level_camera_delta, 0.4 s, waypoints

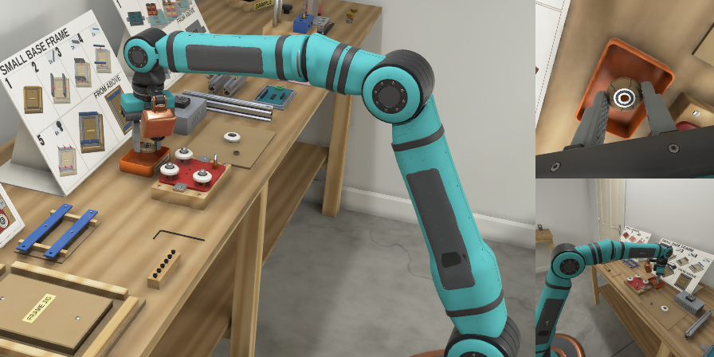R -207 898 1806, 0 100 0, 93 0 38, 37. Camera 944, 3 47 88, 100 -7 0

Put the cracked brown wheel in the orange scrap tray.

R500526500500500500495
